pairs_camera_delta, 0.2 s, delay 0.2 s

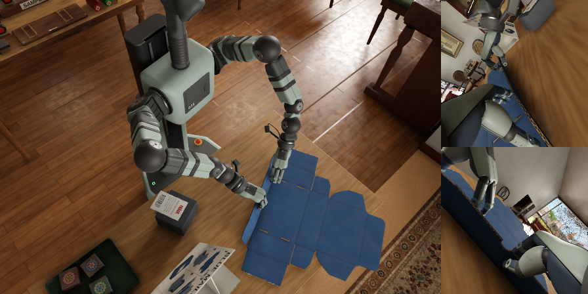R 145 202 1283, 24 61 76, 90 16 -42, 0, tips 13 31 104, 18 40 105, 3 41 104, -11 41 102. L 216 90 1369, -1 54 84, 29 -80 52, 81, tips 12 10 103, 18 -89 104, 3 -90 105, -11 -90 102. Base. Camera 2017, 1 -54 -84

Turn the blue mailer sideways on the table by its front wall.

R: position x=+2 y=-6 z=+4 rotation rx=+0.1 ry=-1.7 rz=-2.6 thumb thumb_x=+3 thumb_y=+28 thumb_z=-14 index index_x=-3 index_y=-18 index_z=-9 middle middle_x=+1 middle_y=-4 middle_z=-3 ring ring_x=+1 ring_y=-5 ring_z=-3 | L: position x=-5 y=-9 z=+6 rotation rx=+0.0 ry=-0.3 rz=-0.5 thumb thumb_x=+0 thumb_y=+0 thumb_z=+1 middle middle_x=+0 middle_y=+0 middle_z=+0 | base forward=+0 left=+0 turn_left=+0.0
